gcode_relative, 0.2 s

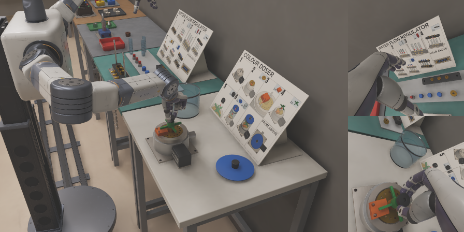R 485 -265 137, -1 0 -100, 52 86 -1, 21, tips 15 28 124, 24 65 125, 6 64 125, -10 43 56, -22 42 51. L 478 277 384, 0 0 -100, -86 -52 0, 96, tips 15 12 123, 21 -106 124, 4 -106 125, -13 -107 122, -28 -104 102. Base. Camera 289 -1259 809, 17 82 -55, 98 -21 0

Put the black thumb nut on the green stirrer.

T1 G91 G1 X-1.0 Y0.0 Z-0.6 A-0.3 B0.1 C-15.3 S6.4
T1 M100 (index) -0.8 -1.2 -1.0
